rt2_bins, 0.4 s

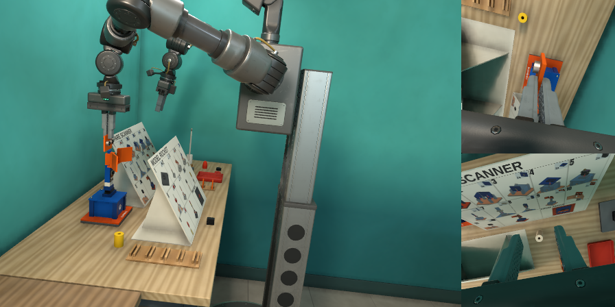R 477 -253 361, 21 0 -98, 1 -100 0, 42. L 510 238 327, 0 0 -100, 100 0 0, 4. Base. Camera 120 1257 546, 2 -97 -23, -99 -4 10

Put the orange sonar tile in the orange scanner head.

0 128 128 128 128 128 128 158 143 76 132 128 128 130 254 128 128 128
